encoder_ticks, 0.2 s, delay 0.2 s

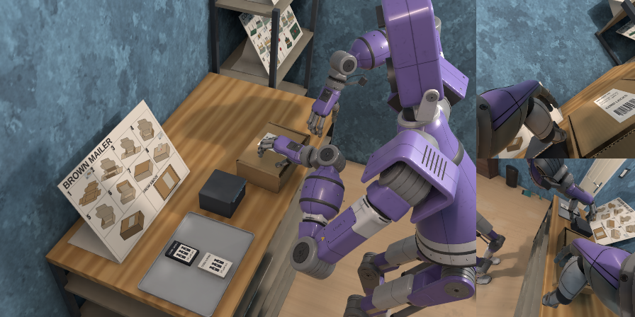R joints -34 100 50 129 -78 52 152, 359 -228 951, -8 -11 -99, 34 93 -13, 68, tips 14 6 124, 21 89 126, 4 88 126, -13 88 122. L joints 57 28 -64 135 -22 -87 60, 465 8 968, 57 -7 -82, -81 12 -58, 48, tips 15 -16 125, 21 -79 125, 4 -79 126, -12 -75 122. Torso joints 432. Base. Camera 67 1130 2067, 30 -66 -68, -91 -41 0
1657,3186,2614,3514,1166,2645,3775,68,14,6,124,21,89,126,4,88,126,-13,88,122,2701,2362,1315,3589,1792,1062,2733,48,15,-16,125,21,-79,125,4,-79,126,-12,-75,122,432,0,0,2048

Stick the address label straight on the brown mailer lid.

1710,3095,2636,3481,1214,2711,3717,96,15,-13,122,21,107,124,4,107,125,-13,108,121,2667,2422,1301,3623,1659,1137,2781,96,15,11,123,21,-105,125,4,-105,126,-12,-105,122,432,0,0,2048
